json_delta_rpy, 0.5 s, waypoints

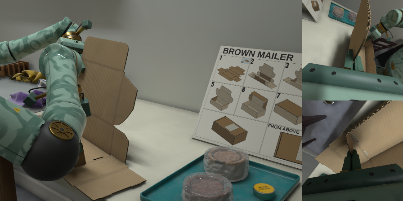R 443 -102 844, 13 2 -99, 23 97 5, 2. L 555 165 978, 0 -88 -48, -95 -15 27, 3. Base. Camera 220 -890 1196, 46 84 -28, 88 -47 0

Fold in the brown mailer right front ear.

{"right": {"position": {"x": 1.4, "y": 7.1, "z": -0.5}, "rotation": {"roll": -0.9, "pitch": -0.3, "yaw": 7.2}, "grip": 0.00}, "left": {"position": {"x": -0.5, "y": -0.5, "z": 0.1}, "rotation": {"roll": -0.3, "pitch": 0.4, "yaw": -0.2}, "grip": 0.00}, "base": {"forward": 0.0, "left": -0.1, "turn_left": 0.0}}
